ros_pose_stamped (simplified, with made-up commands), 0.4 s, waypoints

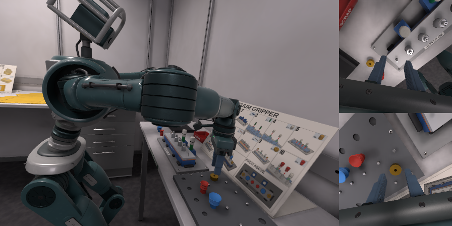R 477 -316 52, 0 0 -100, 39 92 0, 38. L 441 9 113, 0 1 -100, -85 -53 0, 38. Base. Camera 149 -727 345, 31 92 -24, 95 -29 10
right_pose: {position: {x: 0.4770, y: -0.3156, z: 0.0516}, orientation: {x: 0.200, y: 0.980, z: 0.002, w: 0.001}}
right_gripper: {position: 0.0384}
left_pose: {position: {x: 0.4406, y: 0.0092, z: 0.1126}, orientation: {x: -0.875, y: 0.484, z: 0.001, w: 0.003}}
left_gripper: {position: 0.0377}
base: {forward: 0.0000, left: 0.0000, turn_left: 0.000}

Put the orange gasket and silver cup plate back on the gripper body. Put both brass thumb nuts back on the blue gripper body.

right_pose: {position: {x: 0.4770, y: -0.3155, z: 0.0517}, orientation: {x: 0.200, y: 0.980, z: 0.002, w: 0.001}}
left_pose: {position: {x: 0.4576, y: 0.0961, z: 0.0924}, orientation: {x: -0.943, y: 0.331, z: 0.005, w: 0.004}}
base: {forward: 0.0000, left: -0.0001, turn_left: 0.000}
